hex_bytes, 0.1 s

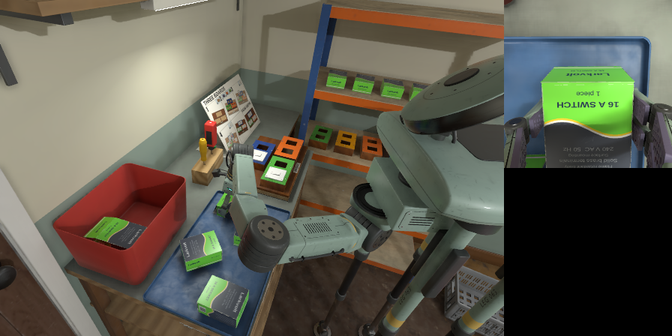R -43 754 763, -16 98 6, 35 0 94, 84. Base. Camera 788, 4 60 80, 100 -6 0

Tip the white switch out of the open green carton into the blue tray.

7CE8107B87FD7618005B3800800800
